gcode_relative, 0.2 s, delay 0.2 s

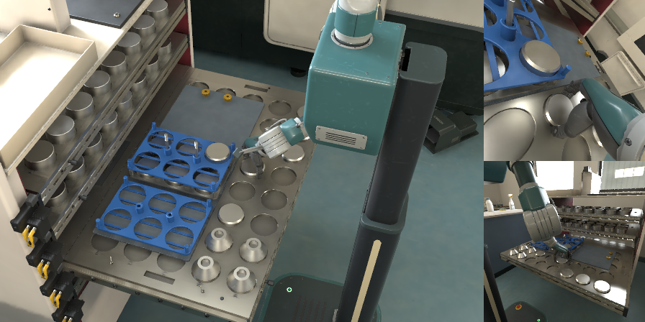R 297 -224 24, 1 -1 -100, 61 -79 1, 72, tips 15 3 124, 24 90 126, 6 89 125, -10 40 66, -21 39 60. Base. Camera -23 999 1394, 19 -66 -73, -96 -29 1

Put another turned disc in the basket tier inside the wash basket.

G91 G1 X-0.3 Y0.0 Z-0.2 A0.0 B0.0 C0.0 S53.7
M100 (thumb) 1.1 12.2 -3.1
M100 (index) -0.1 -6.2 -1.1
M100 (middle) 0.0 -6.0 -1.1
M100 (ring) 0.0 0.0 -1.1
M100 (little) 0.8 0.1 -1.2
